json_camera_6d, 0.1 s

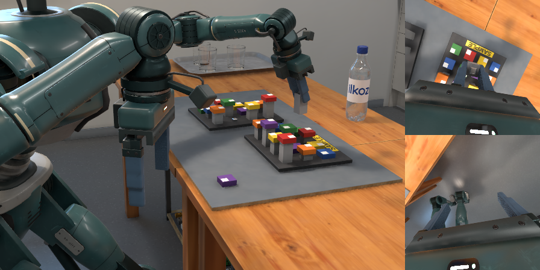R -74 62 789, 0 94 35, -21 34 -92, 110. L 259 -103 1448, 33 81 49, 47 30 -83, 25. Base. Camera 1308, 0 -94 -35
{"right": {"position": [-0.074, 0.062, 0.789], "rotation": [0.978, 0.074, -0.196, -0.210, 0.344, -0.915], "gripper": 0.110}, "left": {"position": [0.259, -0.103, 1.448], "rotation": [0.816, -0.506, 0.279, 0.472, 0.304, -0.828], "gripper": 0.025}, "base": [0.000, 0.000, 0.000]}

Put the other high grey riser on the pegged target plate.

{"right": {"position": [-0.074, 0.062, 0.789], "rotation": [0.978, 0.074, -0.196, -0.210, 0.343, -0.916], "gripper": 0.110}, "left": {"position": [0.218, -0.122, 1.490], "rotation": [0.830, -0.492, 0.262, 0.450, 0.314, -0.836], "gripper": 0.017}, "base": [0.000, 0.000, 0.000]}
